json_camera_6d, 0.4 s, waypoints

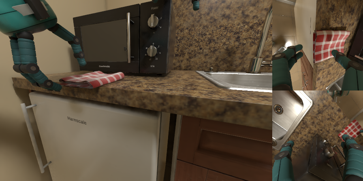R 127 -271 317, 0 97 26, -92 10 -38, 126, tips 0 -75 146, 12 74 147, -12 74 147. L -160 -46 250, 19 71 68, 31 -70 65, 78, tips 0 47 146, 12 -48 147, -12 -48 146. Camera 969, 0 -97 -26
{"right": {"position": [0.127, -0.271, 0.317], "rotation": [0.390, 0.239, -0.889, -0.921, 0.102, -0.377], "gripper": 0.126, "thumb": [0.000, -0.075, 0.146], "index": [0.012, 0.074, 0.147], "middle": [-0.012, 0.074, 0.147]}, "left": {"position": [-0.160, -0.046, 0.250], "rotation": [-0.932, -0.087, 0.351, 0.309, -0.695, 0.649], "gripper": 0.078, "thumb": [0.000, 0.047, 0.146], "index": [0.012, -0.048, 0.147], "middle": [-0.012, -0.048, 0.146]}}

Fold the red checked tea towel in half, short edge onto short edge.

{"right": {"position": [0.126, -0.271, 0.317], "rotation": [0.390, 0.239, -0.889, -0.921, 0.102, -0.377], "gripper": 0.126, "thumb": [0.000, -0.075, 0.146], "index": [0.012, 0.074, 0.147], "middle": [-0.012, 0.074, 0.147]}, "left": {"position": [-0.148, -0.019, 0.279], "rotation": [-0.931, -0.082, 0.355, 0.261, -0.830, 0.493], "gripper": 0.071, "thumb": [0.000, 0.046, 0.146], "index": [0.012, -0.041, 0.147], "middle": [-0.012, -0.041, 0.146]}}
